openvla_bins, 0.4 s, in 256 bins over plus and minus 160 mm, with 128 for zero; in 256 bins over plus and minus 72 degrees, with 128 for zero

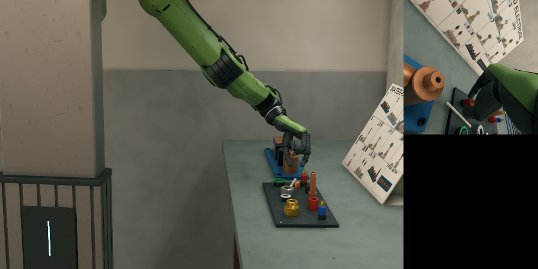R 272 80 1940, -7 96 -27, 95 -2 -31, 9, tips 15 31 124, 15 65 126, 7 44 74, -10 40 66. Base. Camera 560, 1 -98 -22

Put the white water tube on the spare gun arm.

127 149 136 130 126 134 24 128 128 128 128 128 128 128 128 128 128 128 128 128 128 128
